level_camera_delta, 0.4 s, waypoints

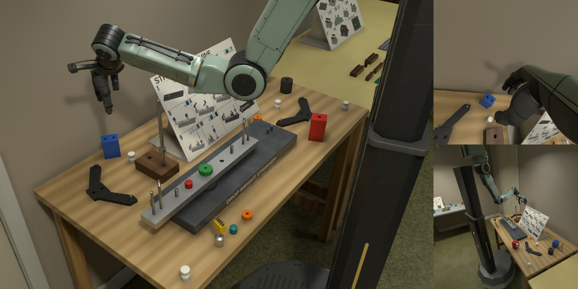R -322 651 1094, 0 100 0, -37 0 93, 58, tips 20 17 149, 31 95 150, 8 95 150, -13 48 80. Base. Camera 895, 0 59 81, 100 -1 0

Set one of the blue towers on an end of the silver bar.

R525500541500508499500t499500501i500500500m500499500r500500500 B507500536
